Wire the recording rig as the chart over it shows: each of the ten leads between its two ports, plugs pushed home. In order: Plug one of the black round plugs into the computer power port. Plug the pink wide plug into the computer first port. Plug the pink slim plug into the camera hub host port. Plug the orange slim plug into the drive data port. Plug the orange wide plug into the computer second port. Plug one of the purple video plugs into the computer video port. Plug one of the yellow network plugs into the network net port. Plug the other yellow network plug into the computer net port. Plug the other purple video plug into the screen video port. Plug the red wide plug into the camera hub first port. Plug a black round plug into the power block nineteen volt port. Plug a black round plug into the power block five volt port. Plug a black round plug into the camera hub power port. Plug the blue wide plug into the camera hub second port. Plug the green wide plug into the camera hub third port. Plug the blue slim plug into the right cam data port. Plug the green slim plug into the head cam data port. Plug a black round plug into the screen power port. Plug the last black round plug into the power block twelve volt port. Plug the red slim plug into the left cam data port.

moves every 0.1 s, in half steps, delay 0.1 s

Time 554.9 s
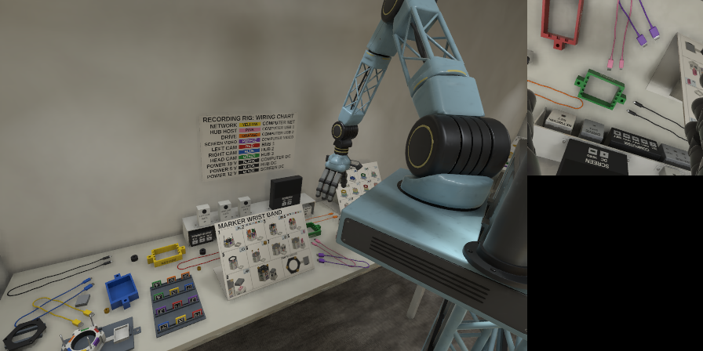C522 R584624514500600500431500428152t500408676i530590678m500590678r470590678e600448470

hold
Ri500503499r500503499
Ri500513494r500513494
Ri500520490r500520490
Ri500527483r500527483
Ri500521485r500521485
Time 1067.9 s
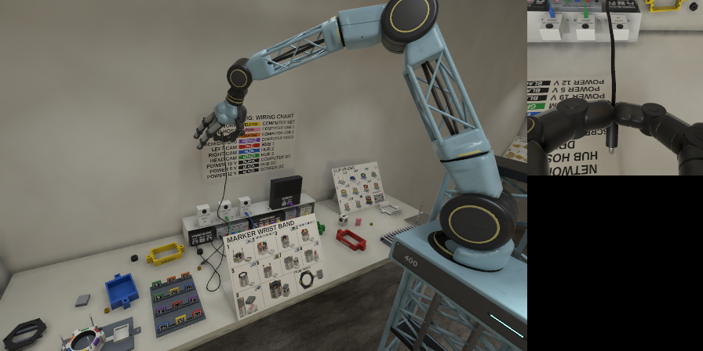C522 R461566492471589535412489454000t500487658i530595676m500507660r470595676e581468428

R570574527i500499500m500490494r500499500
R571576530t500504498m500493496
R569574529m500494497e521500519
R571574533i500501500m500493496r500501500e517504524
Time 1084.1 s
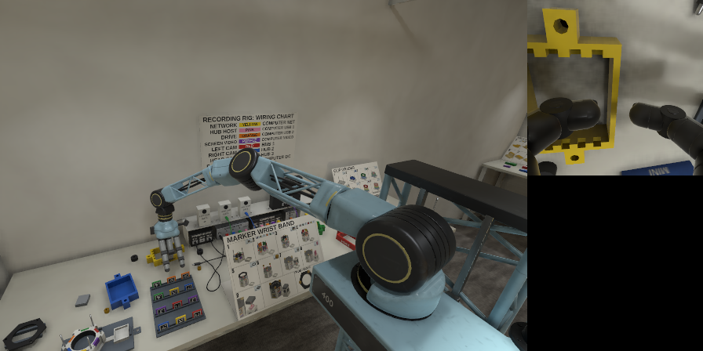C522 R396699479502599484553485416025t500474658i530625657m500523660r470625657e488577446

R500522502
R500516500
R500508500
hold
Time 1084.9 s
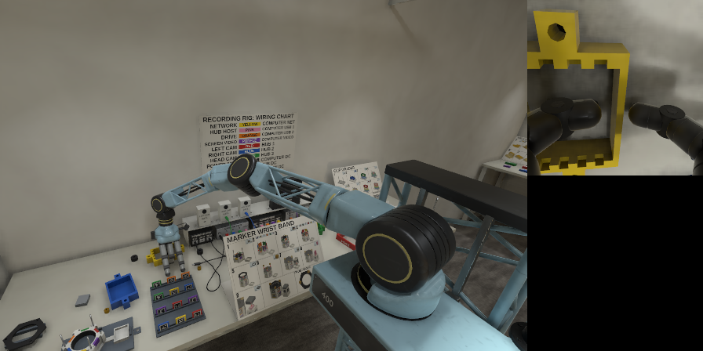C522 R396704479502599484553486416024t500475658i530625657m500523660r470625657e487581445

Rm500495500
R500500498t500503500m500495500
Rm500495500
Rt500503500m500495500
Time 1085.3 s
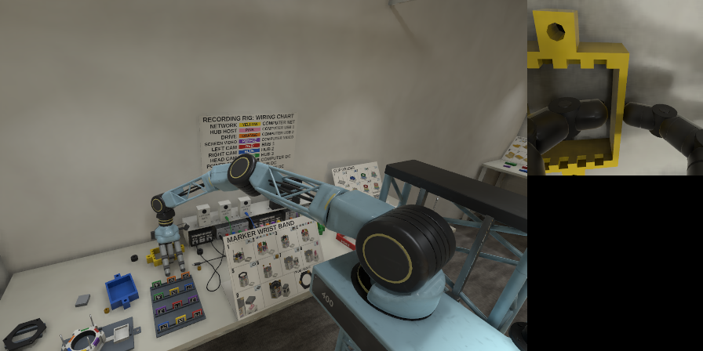C522 R396704479502599484553486416011t500481658i530625657m500515660r470625657e487581445

Rt500504500m500495500
Rt500504500m500495500
Rt500504500m500495500
Rt500500499i500499500m500498499
Rt500501498i500496503m500496497r500494505
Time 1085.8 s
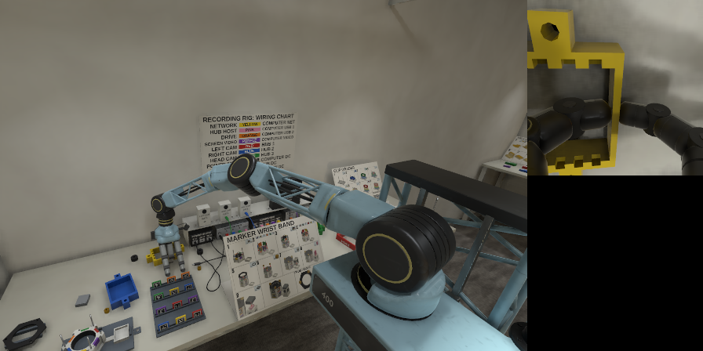C522 R396704479502599484553486416002t500485659i530625657m500511661r470625657e487581446

Ri500493506r500493506
Rt500503498i500493506m500495497r500493506
Rt500503499i500492506m500496498r500492506
Ri500492506r500492506
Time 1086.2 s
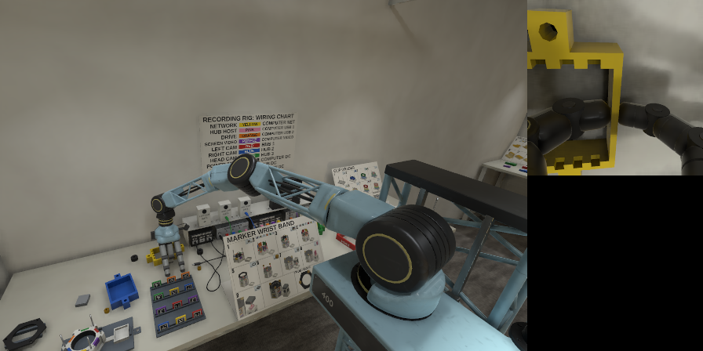C522 R396704479502599484553486416002t500484658i530618662m500510660r470618662e487581446

Ri500492505
Ri500493505r500495504
hold
R497498497i500497502r500499500
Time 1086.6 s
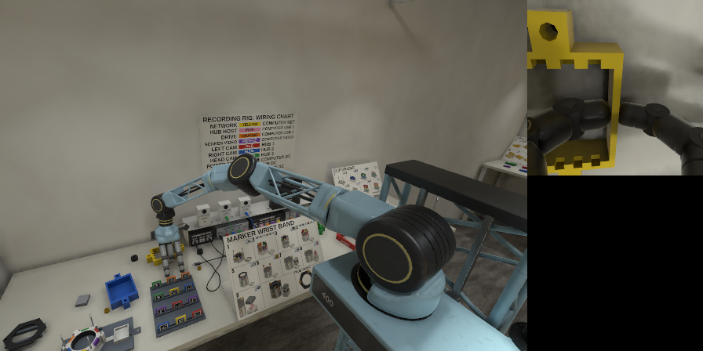C522 R396704479502599484553486416002t500485658i530609669m500510660r470611668e487581446

R487498493r500503498
R480498488r500502498
R478500487i500499500r500499500
R480500488r500499500
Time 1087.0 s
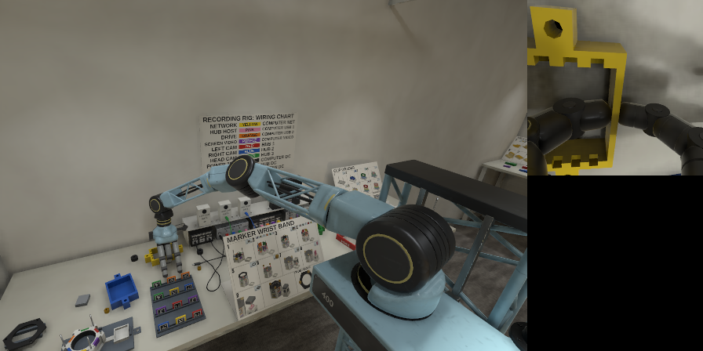C522 R394704478502599484553486416002t500485658i530606671m500510660r470612668e485582444

R483500486r500497502
R486500487r500496502
hold
hold
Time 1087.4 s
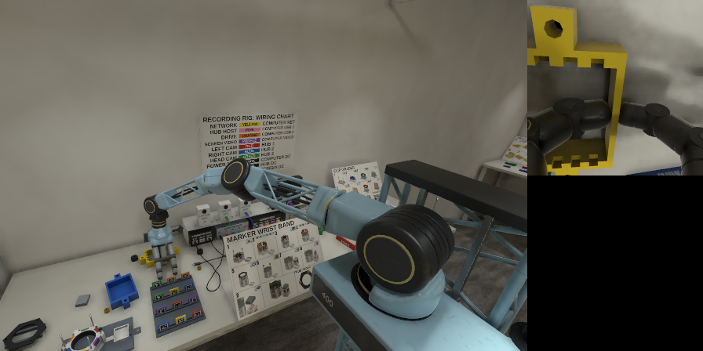C522 R390704475502599484553486416002t500485658i530605671m500510660r470608670e482584441

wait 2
Rt500501499m500498499
Rt500501500m500499500
Rt500499500m500501500
Rt500499500
Rt500498500m500501500
Rm500501500
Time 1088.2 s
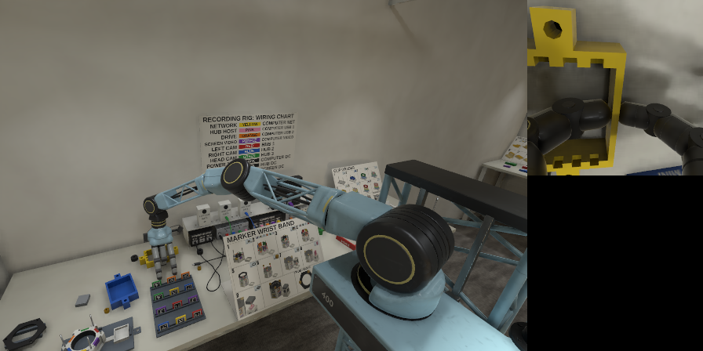C522 R390704475502599484553486416005t500483658i530605671m500512661r470605671e482584441

Rt500495499i500501499m500506499r500501499
Rt500493500i500510494m500509500r500510494
Rt500495500i500515490r500514491
Ri500514490m500504500r500514490
Ri500510493r500509493
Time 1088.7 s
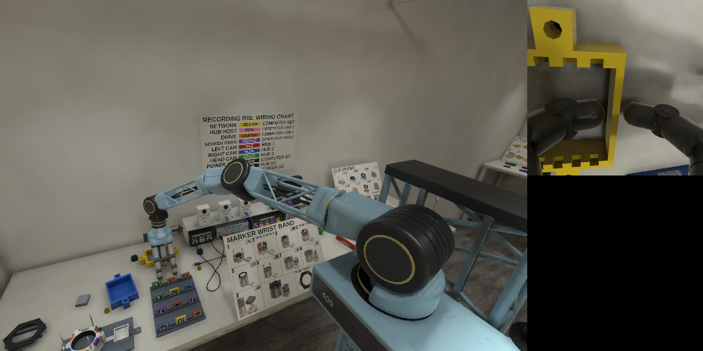C522 R390704475502599484553486416018t500478658i530614666m500519660r470614665e482584441

Ri500506495r500506495
hold
Rr500502498
R498488498t500501500i500501499
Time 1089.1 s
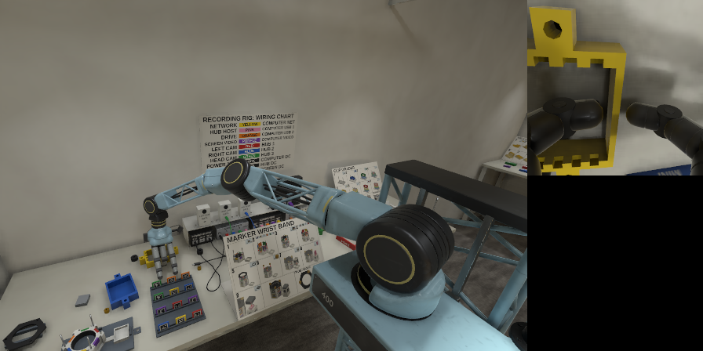C522 R390704475502599484553486416020t500477658i530623658m500520660r470623658e482584441

R498470498
R498454500m500499500
R500452500t500501500
R516458501500502502500t500500501e529454527
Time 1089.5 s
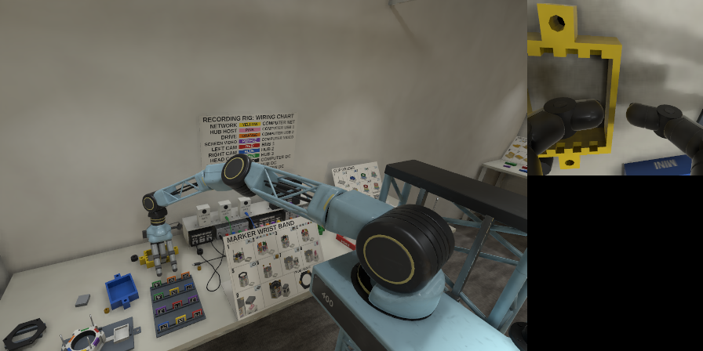C522 R389698475502599485553486416019t500478658i530624657m500520660r470624657e483579442

R547466502501502504500t500502499i500498502m500497498r500498502e557434547
R571470503501502506500t500501500i500501500m500499500r500501500
R587476502501502506500i500501500m500499500r500500501
R596478500502502509500t500502499i500496503m500497499r500496503
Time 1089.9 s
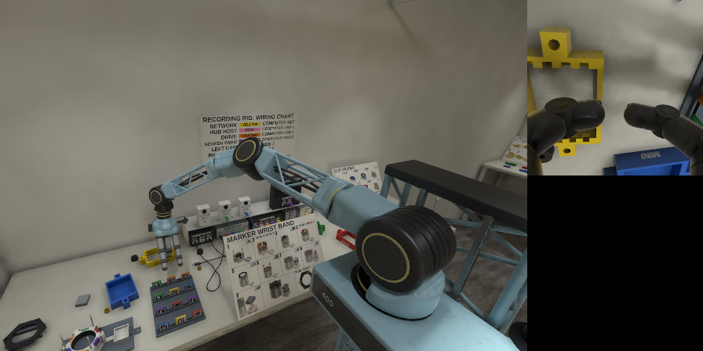C522 R398691475499599486552489415016t500479658i530624657m500518659r470624657e493565450

R604488500502502509500t500501500i500499500m500499500r500500499
R608494501500502508500t500501499i500499500m500498499r500501500
R606508500500502508500t500500501i500503497m500501501r500503498e589458533
R602516499500502508500e584466528
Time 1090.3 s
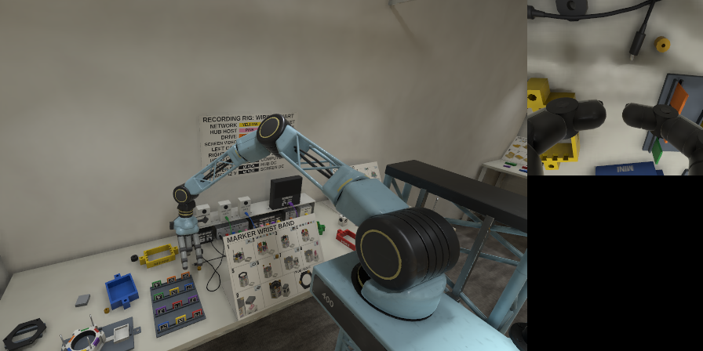C522 R419688475492599488551494414014t500480657i530622658m500517659r470623658e512548459

R570512499i500502499e554478516
R527504500t500501500e521496507
Re504502501
hold
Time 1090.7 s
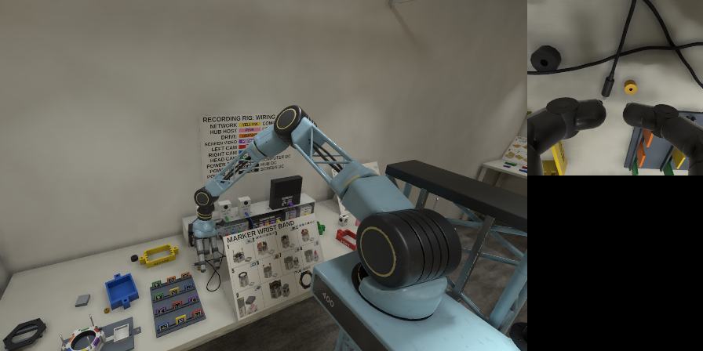C522 R434690475488599489551497414014t500480658i530625656m500517660r470625657e524543462

R502498500
hold
R502512500
R505536505502500500500
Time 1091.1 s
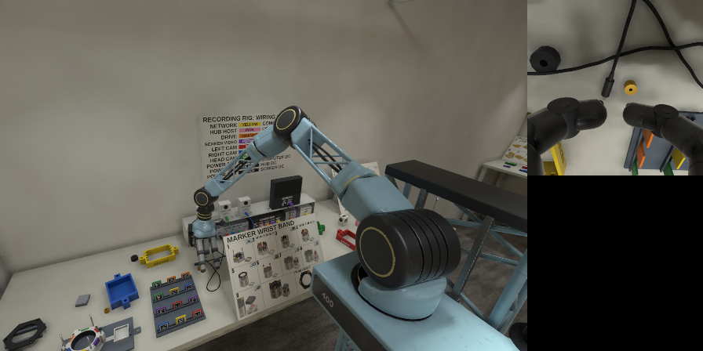C522 R434690475488599489551496414014t500480658i530625657m500517660r470625657e524543462

R507554506
R503554503
R502542500
R500528498
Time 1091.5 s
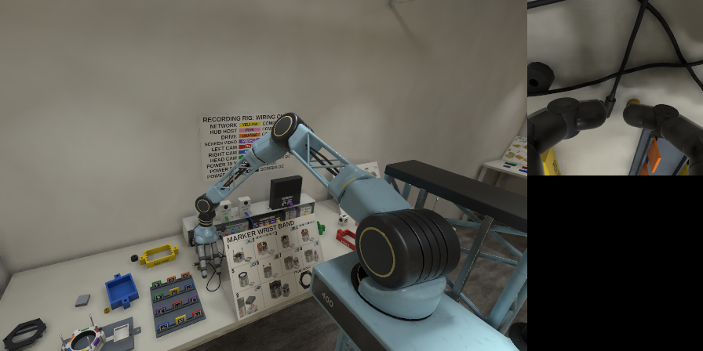C522 R435700476488599489551497414014t500480658i530625657m500517660r470625657e522550463

R498520500
R500516500
R500512500
hold
